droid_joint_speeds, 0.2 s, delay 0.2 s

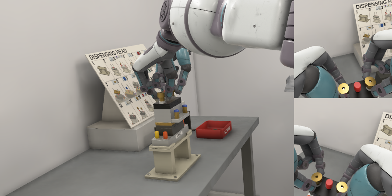R joints 135 15 -84 89 73 -63 74, 799 245 229, -9 39 -92, 97 23 0, 8, tips 21 37 153, 23 78 154, 9 54 84. L joints -22 112 69 109 84 -57 66, 783 319 230, 9 -39 -92, -97 -24 1, 7, tips 21 -39 152, 23 -79 154, 9 -54 85. Torso joints 279. Camera 199 1113 404, 61 -77 -18, -79 -60 -11

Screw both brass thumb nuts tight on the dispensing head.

[0.15, -0.27, -0.13, 0.02, -0.30, -0.81, 1.34, 1.00, 0.000, 0.000, 0.000, 0.000, 0.000, 0.000, 0.000, 0.000, -0.006, -0.35, 0.17, 0.32, -0.60, 1.24, -0.27, -2.01, 1.00, 0.000, 0.000, 0.000, 0.000, 0.000, 0.000, 0.000, 0.000, -0.006, -0.003]
